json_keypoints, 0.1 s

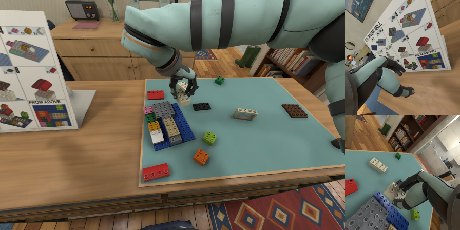R 543 -95 90, 0 0 -100, 27 -96 0, 27, tips 13 19 104, 18 59 105, 3 59 105. L 437 321 151, 0 0 -100, -77 -64 0, 44, tips 12 -11 104, 18 -67 105, 3 -67 105. Base. Head -9 32. Camera 250 -12 348, 63 -13 -77, -14 -99 5
{"right": {"points": [543.1, -95.1, 210.5, 536.2, -72.5, 90.5, 548.9, -117.6, 90.4], "thumb": [12.6, 19.4, 104.5], "index": [17.5, 58.8, 105.2], "middle": [3.5, 59.1, 105.5]}, "left": {"points": [437.4, 321.6, 271.0, 412.6, 300.9, 151.1, 461.9, 341.9, 151.0], "thumb": [12.1, -10.5, 104.5], "index": [18.1, -67.5, 105.4], "middle": [3.1, -67.1, 105.1]}, "base": [0.0, 0.0, 0.000], "head": [-0.149, 0.551]}

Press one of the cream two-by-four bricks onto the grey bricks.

{"right": {"points": [540.7, -62.9, 209.0, 537.5, -47.3, 89.0, 544.7, -79.0, 89.1], "thumb": [13.0, 32.3, 101.5], "index": [17.7, 50.9, 103.7], "middle": [3.5, 54.9, 104.4]}, "left": {"points": [437.2, 321.6, 271.1, 412.5, 300.8, 151.2, 461.9, 341.9, 151.1], "thumb": [12.1, -10.6, 104.5], "index": [18.1, -67.6, 105.4], "middle": [3.1, -67.2, 105.0]}, "base": [0.1, 0.0, 0.000]}
